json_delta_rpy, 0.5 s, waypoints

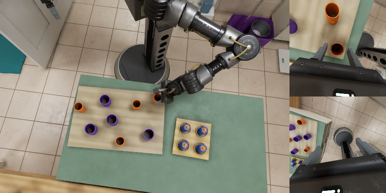R 453 59 428, 0 0 -100, 0 -100 0, 110. L 148 518 93, 35 -17 -92, -44 -90 0, 63. Camera 363 748 1101, -14 -25 -96, -91 41 3

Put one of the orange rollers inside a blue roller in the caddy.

{"right": {"position": {"x": 0.2, "y": 0.2, "z": -0.1}}, "left": {"position": {"x": -0.3, "y": -1.5, "z": -46.6}}}
